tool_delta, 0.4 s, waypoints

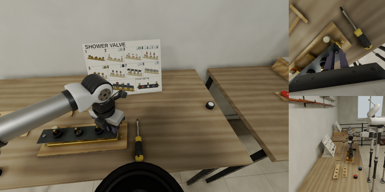R -129 457 247, -1 100 0, 92 1 -40, 16. Base. Head -6 47. Camera 557, 0 73 68, 100 0 0

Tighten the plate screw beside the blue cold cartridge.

R500500500500500501484 B500501500
